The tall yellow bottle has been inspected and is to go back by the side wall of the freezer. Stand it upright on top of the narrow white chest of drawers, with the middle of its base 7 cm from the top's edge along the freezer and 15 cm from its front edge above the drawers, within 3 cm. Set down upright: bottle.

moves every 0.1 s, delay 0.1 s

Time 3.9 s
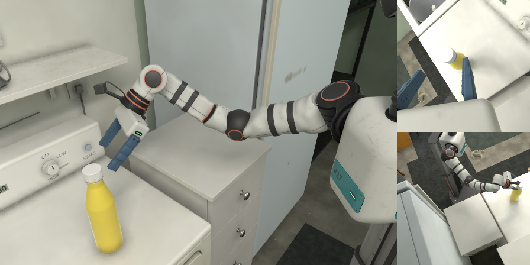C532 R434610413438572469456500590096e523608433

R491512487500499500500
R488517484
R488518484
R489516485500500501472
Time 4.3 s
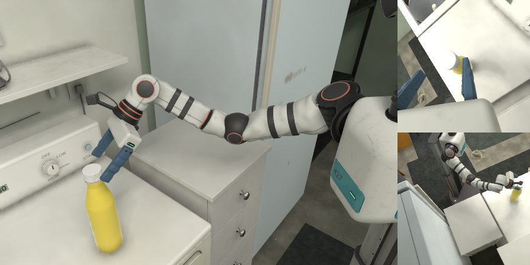C532 R428617407438572469455500589096e522608428

R492513488
R495511490
R497507493
R499504495500499500460
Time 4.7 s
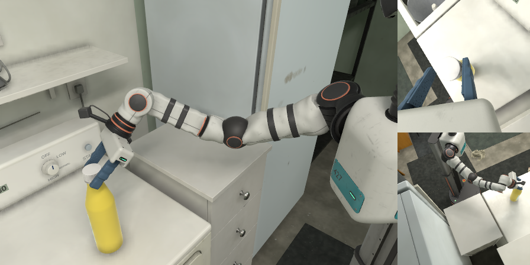C532 R425622403438572469456500590068e521609425

R501502496500499500460
R502500496500500500460
R502500497500500500490
R502500498500500500490
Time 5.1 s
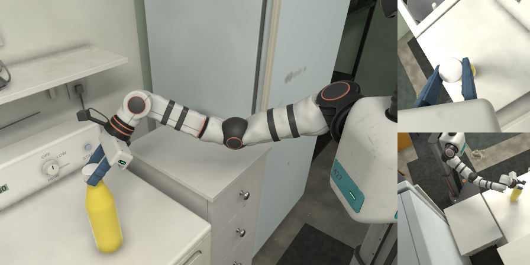C532 R425622402438572469455500589044e521609424

R502500499500500500490
hold
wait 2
R503496500
R504492502
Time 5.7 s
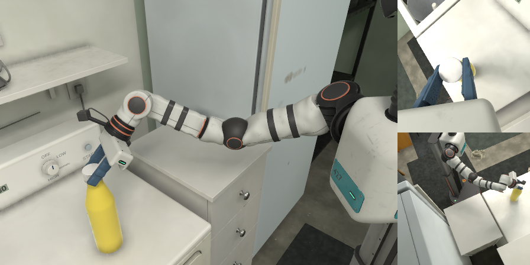C532 R425622402438572469455500589044e521609425

R506483506499501500500
R510475511
R516468519499503501500
R519467527500505501500
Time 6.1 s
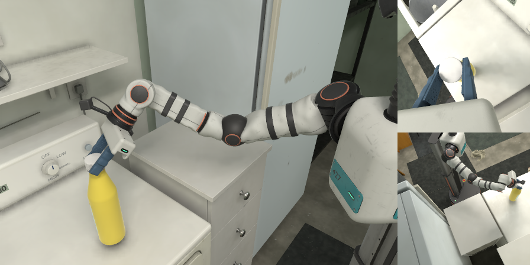C532 R428613408437572470457500590044e521607429

R521469534500506500500
R522472539500507500500
R524474541500509500500
R526476541500510500500
